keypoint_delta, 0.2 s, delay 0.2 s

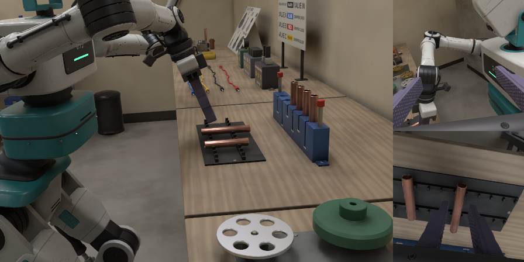R 18 304 1040, 34 94 2, -7 0 100, 35. L -110 -17 1239, -36 21 -91, -93 1 37, 128. Camera 372, -2 32 95, 100 6 0

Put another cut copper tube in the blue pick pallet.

R507518500499500501499500501
